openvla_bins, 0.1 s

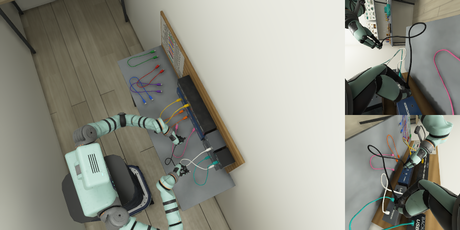R 78 323 1504, 69 29 66, 5 -94 35, 0, tips 14 30 104, 14 48 105, 6 38 52. L 59 153 1622, 62 2 78, -39 -86 33, 1, tips 14 -30 104, 13 -49 106, 6 -38 53. Base. Camera 2576, 2 -35 -94

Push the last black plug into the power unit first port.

128 128 128 128 128 128 0 128 128 128 128 128 128 128 128 128 128 128 128 128 128 128 1 128 128 128 128 128 128 128 128 128 128 128 128
